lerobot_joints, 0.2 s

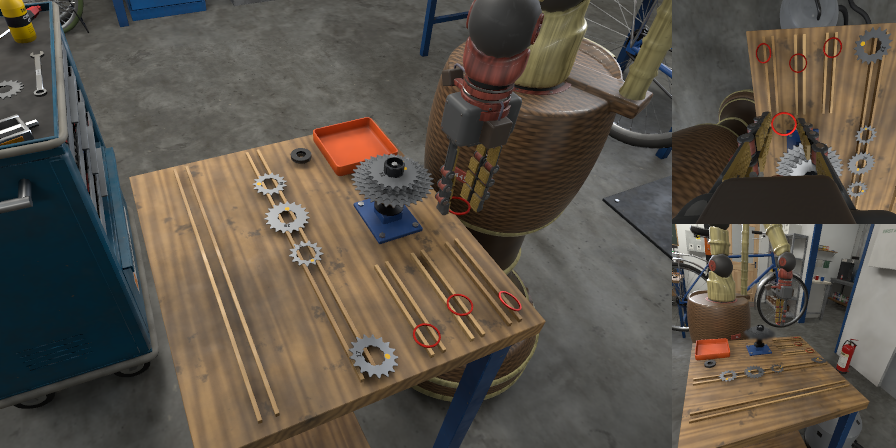R joints -16 -3 37 111 1 34 -53, 439 122 137, 1 1 -100, 93 -37 0, 40. Torso joints 255. Base. Camera 1000 391 668, -51 -48 -71, -71 71 3
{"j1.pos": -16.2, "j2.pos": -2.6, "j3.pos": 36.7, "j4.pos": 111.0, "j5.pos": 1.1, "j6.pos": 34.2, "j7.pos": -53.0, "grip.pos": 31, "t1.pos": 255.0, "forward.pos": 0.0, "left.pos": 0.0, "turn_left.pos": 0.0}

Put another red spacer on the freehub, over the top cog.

{"j1.pos": -10.0, "j2.pos": -5.4, "j3.pos": 35.2, "j4.pos": 112.6, "j5.pos": 0.0, "j6.pos": 37.4, "j7.pos": -58.3, "grip.pos": 26, "t1.pos": 255.0, "forward.pos": 0.2, "left.pos": 0.0, "turn_left.pos": 0.0}
